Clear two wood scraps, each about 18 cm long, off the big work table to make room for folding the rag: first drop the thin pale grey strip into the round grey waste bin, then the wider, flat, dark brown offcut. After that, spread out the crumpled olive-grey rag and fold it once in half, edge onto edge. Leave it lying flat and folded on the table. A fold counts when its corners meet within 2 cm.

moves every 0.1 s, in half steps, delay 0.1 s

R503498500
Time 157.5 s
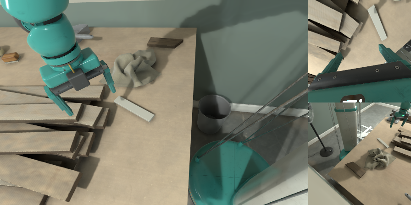C552 R449582317500600500582500557110e501501328

hold
Re503514497
Re505524496
hold
Re505516503
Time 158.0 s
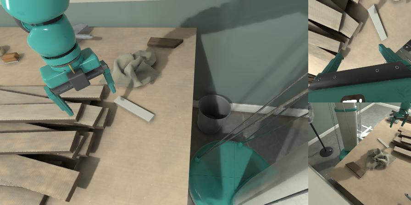C552 R449582317500600500582500557110e502504328

R504498502498500501460
R514500509498496504500
R522498516500492506500e537560500
R527494522501490507500e539552508
R532492528499488508500e544548525
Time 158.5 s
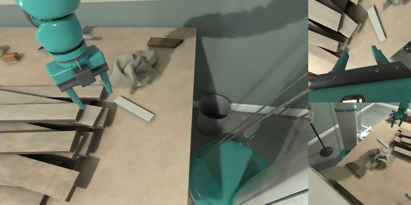C552 R452581320497600499579503561070e509516329

R539494538499484511500e552554550
R541490541499482514500e551552573
R544488541501482513500
R546490540501482513500
R548490543502482514500
